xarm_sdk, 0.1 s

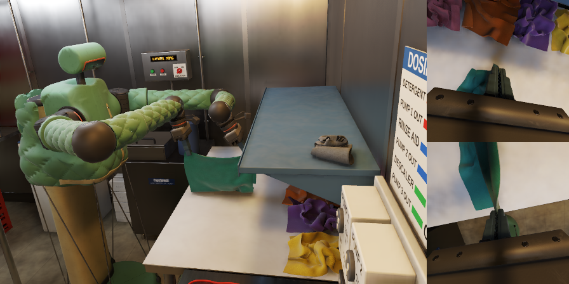R 579 -66 1108, 22 2 -97, 8 -100 0, 2. L 830 -48 1105, 51 4 -86, 7 -100 0, 3. Base. Camera 1104 -1336 1646, -29 89 -34, 96 28 -8
right.set_servo_cartesian([579.4, -65.9, 1107.8, 179.9, -12.9, 4.3])
right.set_gripper_position(19)
left.set_servo_cartesian([829.9, -48.3, 1105.1, 179.9, -30.8, 4.3])
left.set_gripper_position(23)
base.move(0.0, 0.0, 0.0)

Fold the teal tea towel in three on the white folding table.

right.set_servo_cartesian([580.4, -84.3, 1088.4, 179.8, -12.7, 4.4])
right.set_gripper_position(0)
left.set_servo_cartesian([831.2, -66.2, 1087.1, 179.6, -29.9, 4.4])
left.set_gripper_position(45)
